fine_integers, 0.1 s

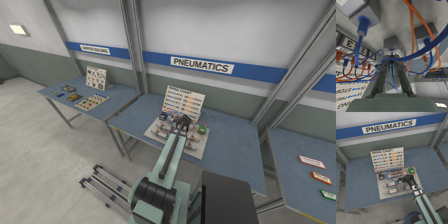R 118 -587 86, 47 -32 -82, 57 82 0, 10. Base. Camera -23 88 852, 20 -74 -65, -96 -27 0
11791,-58729,8617,7569,24310,-2362,1029,0,0,0

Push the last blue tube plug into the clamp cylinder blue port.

11817,-58823,7958,7565,24307,-2362,0,15,-3,4
